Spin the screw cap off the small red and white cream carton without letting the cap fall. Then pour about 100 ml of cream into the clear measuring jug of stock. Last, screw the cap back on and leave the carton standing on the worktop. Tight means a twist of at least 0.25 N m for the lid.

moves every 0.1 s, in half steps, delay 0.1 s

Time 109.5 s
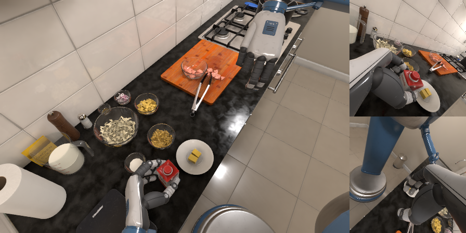C555 R570611369500600500466500406055t521528677i534605678m509605678r486557594l469555584e680560370 L495653299566545560567500426048t522469676i530400678m506400678r483400672l461402655e520599144

hold
Lt500478496i499512498m500507498r500503499
Lt500498500i500501500m500501500r500501500
Lt500501500i500499500m500499500r500499500l500499500
hold
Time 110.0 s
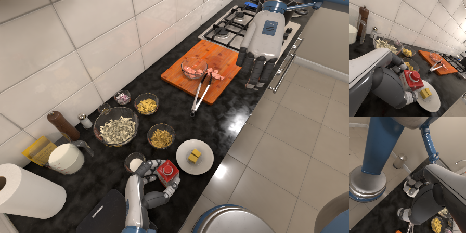C555 R570611369500600500466500406055t521528677i534605678m509605678r486557594l469555584e680560370 L494653299566545560567500426051t523471677i530399678m506399678r483399672l461402655e520599144

Li500499500m500499500r500499500l500498500
Lt499500500r500499500l500498500
Lt499503500i500496500m500496500r500495500l500495500
Lt499507500i500492500m500491500r500491500l500489500
Lt499509500i499489500m500489500r500490500l500488500
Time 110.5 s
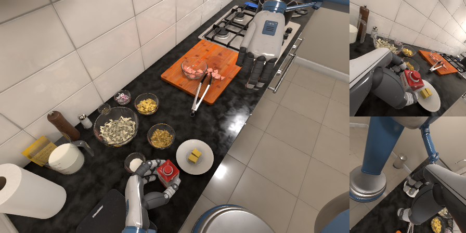C555 R570611369500600500466500406055t521528677i534605678m509605678r486557594l469555584e680560370 L494653298566545560567500426055t522473677i530397678m506396678r483396673l461399655e520599144

Lt499509500i499490500m500489500r500490500l500486500
Lt500506500i500493500r500493500l500493500
Lm500497500l500495500
Ll500497500
hold
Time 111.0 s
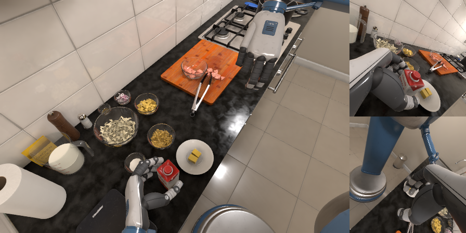C555 R570611369500600500466500406055t521528677i534605678m509605678r486557594l469555584e680560370 L494653299566545560567500426080t521484677i530383678m506382678r483383672l461381655e520599144

hold
L503498497
hold
L504498496
hold
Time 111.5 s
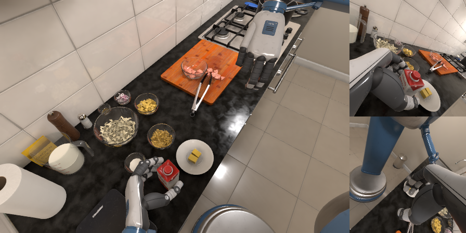C555 R570611369500600500466500406055t521528677i534605678m509605678r486557594l469555584e680560370 L494653298566545560567500426081t521485677i530383678m506382678r483382672l461379655e520599144

hold
L501496496
L498492493
L493486488
L485476481
